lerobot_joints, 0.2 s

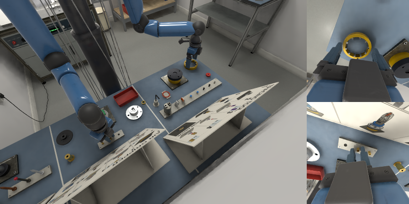R joints -4 14 78 0 -92 -24, 519 -184 39, -1 0 -100, 48 -88 0, 19. L joints 45 5 89 0 -94 -24, 352 492 38, 0 0 -100, 37 -93 0, 94. Torso joints 820. Base. Camera 862 -121 680, -50 28 -82, 56 83 -5
{"right_j1.pos": -4.2, "right_j2.pos": 13.9, "right_j3.pos": 77.5, "right_j4.pos": -0.1, "right_j5.pos": -91.8, "right_j6.pos": -24.3, "right_grip.pos": 20, "left_j1.pos": 45.5, "left_j2.pos": 4.8, "left_j3.pos": 89.2, "left_j4.pos": 0.0, "left_j5.pos": -93.8, "left_j6.pos": -23.9, "left_grip.pos": 100, "t1.pos": 820.3, "forward.pos": 0.0, "left.pos": 0.0, "turn_left.pos": 0.0}

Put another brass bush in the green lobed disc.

{"right_j1.pos": -4.2, "right_j2.pos": 14.0, "right_j3.pos": 77.0, "right_j4.pos": -0.1, "right_j5.pos": -91.4, "right_j6.pos": -24.8, "right_grip.pos": 17, "left_j1.pos": 45.5, "left_j2.pos": 4.8, "left_j3.pos": 89.2, "left_j4.pos": 0.0, "left_j5.pos": -93.8, "left_j6.pos": -23.9, "left_grip.pos": 100, "t1.pos": 820.3, "forward.pos": 0.1, "left.pos": 0.0, "turn_left.pos": 0.0}
